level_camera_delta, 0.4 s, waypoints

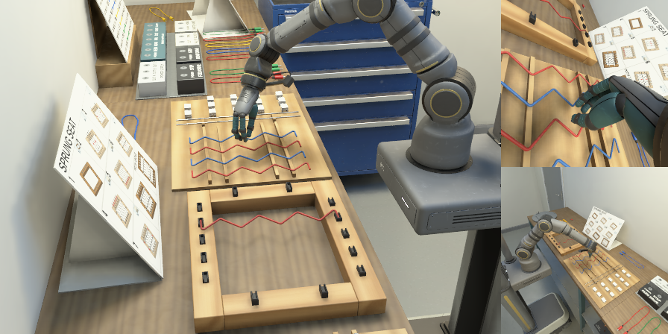R -25 676 1299, 0 100 -1, -57 -1 -82, 11, tips 13 28 105, 20 52 106, 5 51 106. Base. Camera 743, -1 51 86, 100 2 0

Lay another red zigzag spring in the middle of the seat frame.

R498519518500500500499t500501500i500499500m500499500 B500500500
